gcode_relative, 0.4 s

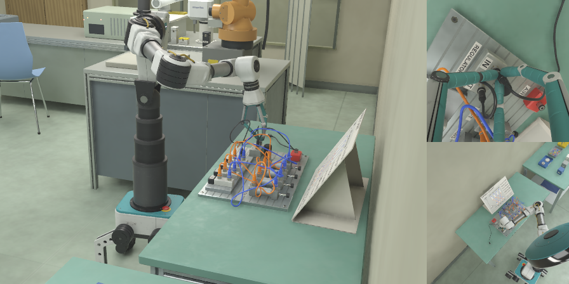R 522 -208 74, 21 3 -98, 98 0 21, 6, tips 0 -6 196, 10 5 199, -7 7 199. Base. Camera 684 -2141 787, -17 92 -36, 98 19 3

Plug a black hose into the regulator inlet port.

G91 G1 X-0.4 Y-1.3 Z4.3 A2.3 B-5.3 C-0.1 S5.3
M100 (thumb) 0.0 -3.1 1.2
M100 (index) 3.9 2.6 1.8
M100 (middle) -4.3 2.8 2.6
